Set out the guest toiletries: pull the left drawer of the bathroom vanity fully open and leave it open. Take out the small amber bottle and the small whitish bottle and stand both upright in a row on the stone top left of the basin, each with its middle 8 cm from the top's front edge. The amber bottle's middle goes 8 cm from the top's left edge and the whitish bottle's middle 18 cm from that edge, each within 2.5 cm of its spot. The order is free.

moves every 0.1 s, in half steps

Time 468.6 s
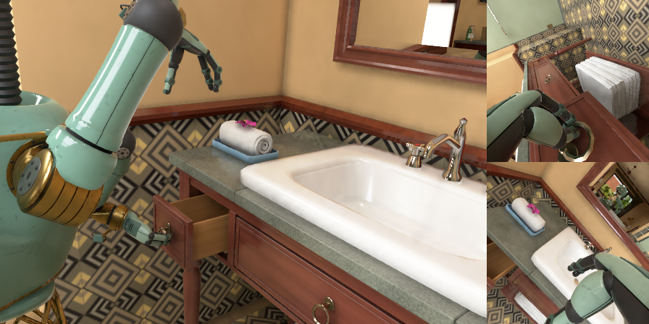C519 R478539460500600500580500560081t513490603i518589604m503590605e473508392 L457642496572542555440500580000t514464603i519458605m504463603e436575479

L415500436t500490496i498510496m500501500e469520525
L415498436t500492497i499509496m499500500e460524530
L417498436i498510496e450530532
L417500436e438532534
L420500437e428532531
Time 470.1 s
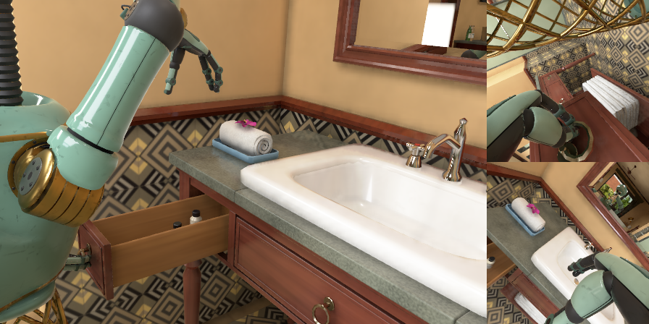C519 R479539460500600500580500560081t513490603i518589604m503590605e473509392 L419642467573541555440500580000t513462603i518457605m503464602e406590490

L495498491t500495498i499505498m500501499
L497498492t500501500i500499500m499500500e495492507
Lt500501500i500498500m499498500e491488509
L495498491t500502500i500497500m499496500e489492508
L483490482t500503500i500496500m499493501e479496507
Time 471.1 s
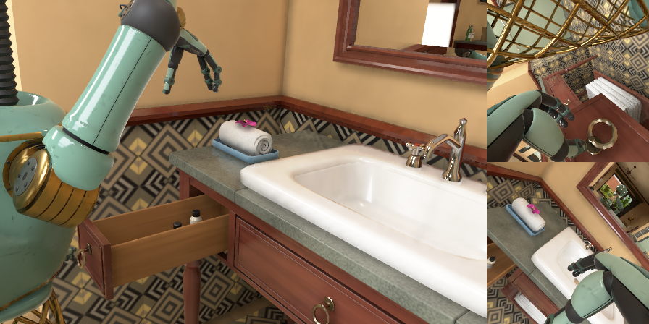C519 R478539460500600500580500560081t513490603i518589604m503590605e473509392 L409631464572543555440500580035t513485604i518437605m502438604e391582497

L498426555494492503500m501494501e481388537
L516442568489484506500e512390524
L534460580485478508500e533394515
L546474588483474511500e553400500
L552482587481472511500e567410490
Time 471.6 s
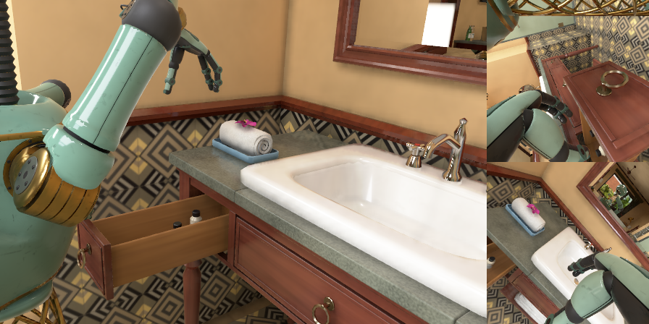C519 R478539460500600500580500560081t513490603i518589604m503590605e473509392 L414617484560554558429504570046t512490604i518432605m503432605e396552503

L559486582481470511500
L567492571483468511500
L577498557483470511500
L587506541484470513500
L593514528482470513500
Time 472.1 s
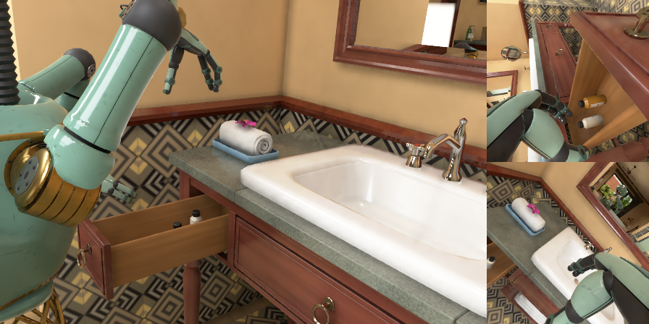C519 R478539460500600500580500560081t513490603i518589604m503590605e473509392 L433617502537570561412506547046t512490604i518432605m503432605e413535495

L600518519481470511500
L603520515481470511500
L605522510481470511500
L600520509481472511500
L582514508485478506500
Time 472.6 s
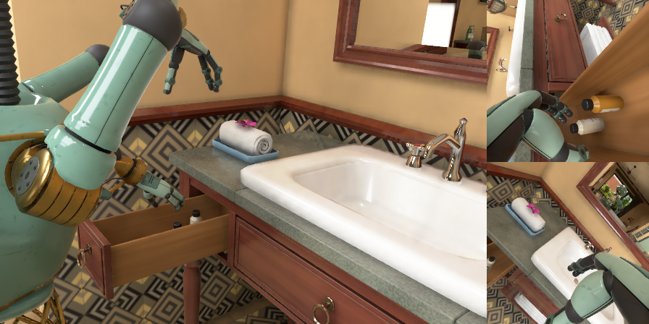C519 R478539460500600500580500560081t513490603i518589604m503590605e473508392 L460624506513584553402501522046t512490604i518432605m503432605e428533484

L559508505490484503500
L531504501494490501500
hold
hold
hold
L502498498
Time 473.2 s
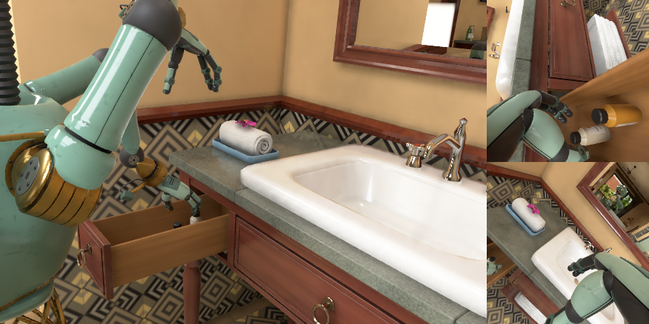C519 R478539460500600500580500560081t513490603i518589604m503590605e473508392 L468626507507587549401500514046t512490604i518432605m503432605e431534482

hold
L502498498
L502498498
hold
hold
L510512515
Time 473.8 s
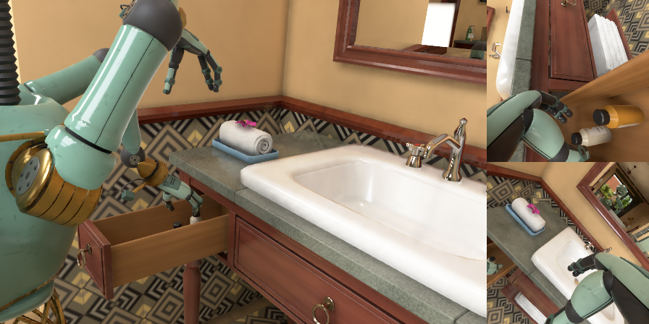C519 R478539460500600500580500560081t513490603i518589604m503590605e473508392 L468626507507587549401500514046t512490604i518432605m503432605e431534482

L523526531
L526534537
L524536537
L518532528
L511528519t500495500i500504500m500504500
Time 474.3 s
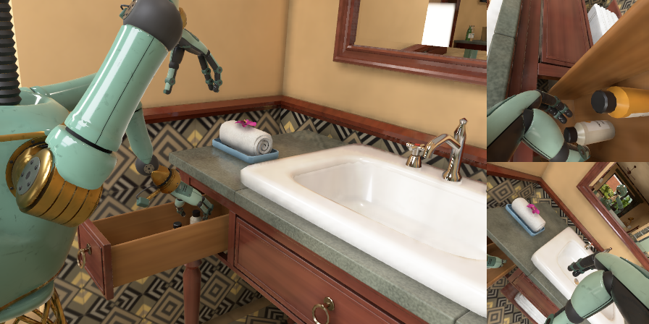C519 R478539460500600500580500560081t513490603i518589604m503590605e473508392 L474634515507587549401500514046t512490604i518432605m503432605e431545487

L506526513t500488500i500511500m500511500
L503522510t501492500i500505500m500502500
L501512504t500498500m500502500
L500504500t500497500i500504500m500504500
hold
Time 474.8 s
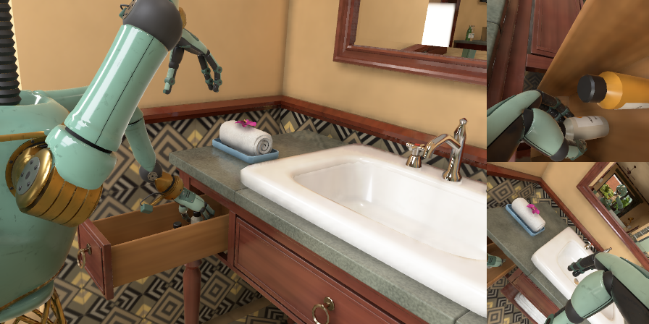C519 R478539460500600500580500560081t513490603i518589604m503590605e473508392 L476640519507587549401500514031t513482604i518439605m503438605e431551488

hold
L497498496t501493499i500504499m500502499
Lt502482495i499511497m501504498
L495488495t503473491i499517495m501507497
L491472493t502475492
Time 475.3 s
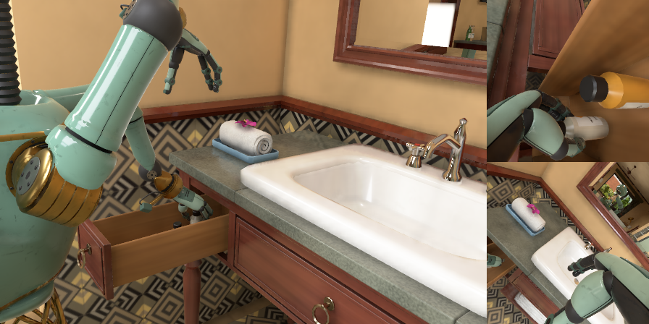C519 R478539460500600500580500560081t513490603i518589604m503590605e473508392 L475638519507587549401500514025t513479604i518441605m504443605e431550488

L474456488i499518495m500508498
L452442479
L446430476t502479494i499516496m500507498
L456418476t502483495i499513496m500505498
L475408480t502487497i500510498m500503499
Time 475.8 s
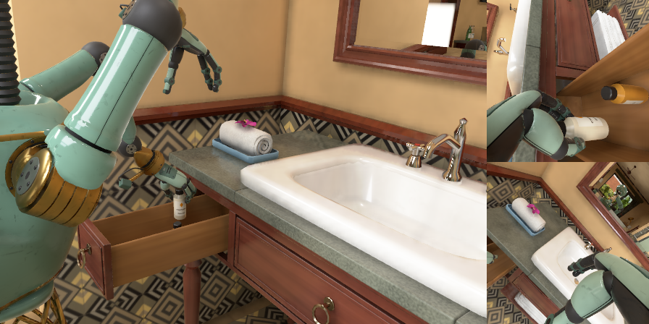C519 R478539460500600500580500560081t513490603i518589604m503590605e473508392 L464619514508587549401501514025t513479604i518441605m503443605e425531486

L497402482500500502500t501490498i500508498m500502499
L512400484t501492498i500506498m501501499
L516398487t500493499i499506499m501501500
L523402494
L537410506t501488497i499510498m500503499
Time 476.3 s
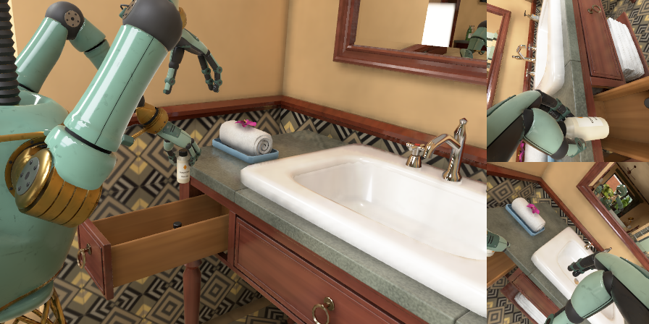C519 R478539460500600500580500560081t513490603i518589604m503590605e473508392 L469592512507587549401500514026t513480605i518440606m504442605e413512477

L554428524t501485496i500511497m500505498
L569454542t501486496
L577478553502500500500m500504499
L579494557
L571502552t502484496i499511497m500504499
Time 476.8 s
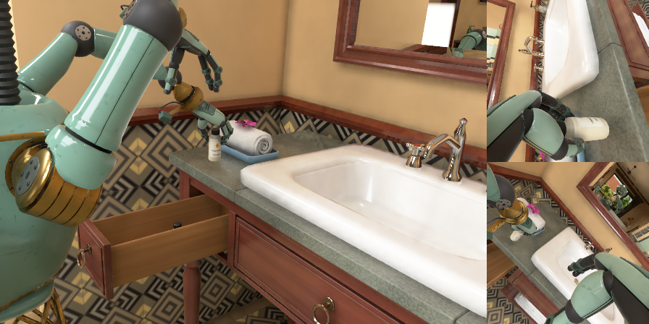C519 R478539460500600500580500560081t513490603i518589604m503590605e473509392 L489583525506587549401499514025t512480604i518441605m503443605e416521485

L552504539i499512497m500505499
L530502522
L511500506m500504499
L500500498i499511497
Lt502485497
